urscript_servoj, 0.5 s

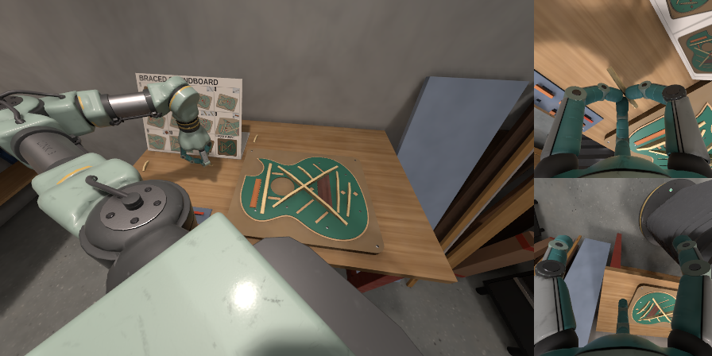R joints 122 66 -99 131 -107 119 95, 332 -299 220, 0 0 -100, -35 94 0, 142, tips 0 -82 147, 71 41 147, -71 41 147. L joints 81 108 -85 124 -126 106 9, 233 539 80, -1 6 -100, 90 43 1, 4, tips 0 13 134, 7 -6 132, -7 -5 132. Torso joints 359. Base. Head 45 50. Camera 77 56 529, 45 46 -77, 71 -71 0
servoj([2.1371, 1.1556, -1.7335, 2.2923, -1.8697, 2.0773, 1.6545]) # right
rq_move(0) # right
set_thumb([0.000, -0.082, 0.147]) # right
set_index([0.071, 0.041, 0.147]) # right
set_middle([-0.071, 0.041, 0.147]) # right
servoj([1.4218, 1.8772, -1.4876, 2.1647, -2.2075, 1.8468, 0.1542]) # left
rq_move(247) # left
set_thumb([0.000, 0.013, 0.134]) # left
set_index([0.007, -0.006, 0.132]) # left
set_middle([-0.007, -0.005, 0.132]) # left
set_torso([0.359])
set_base([0.000, 0.000, 0.0000])
set_head([0.7851, 0.8704])

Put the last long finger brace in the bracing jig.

servoj([2.1356, 1.1571, -1.7336, 2.2942, -1.8702, 2.0752, 1.6559]) # right
servoj([1.3834, 1.5041, -1.4081, 2.4346, -2.3260, 1.9347, -0.1537]) # left
rq_move(255) # left
set_thumb([0.000, 0.008, 0.131]) # left
set_index([0.004, -0.003, 0.130]) # left
set_middle([-0.005, -0.002, 0.130]) # left
set_base([0.000, 0.000, 0.0003])
